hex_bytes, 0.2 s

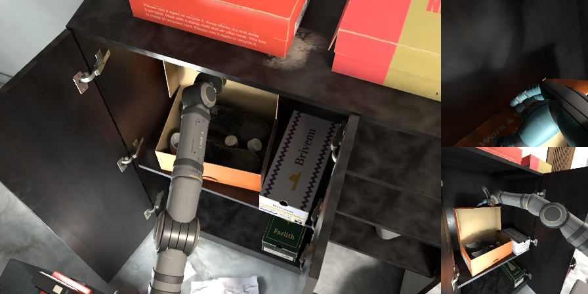R -58 1026 857, -28 42 86, 95 0 31, 53, tips 13 6 104, 18 71 106, 4 72 105. Camera 1424, -5 88 48, 100 6 0

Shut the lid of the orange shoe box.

78E7D07D97EC7D4815572800800800800800800800800800
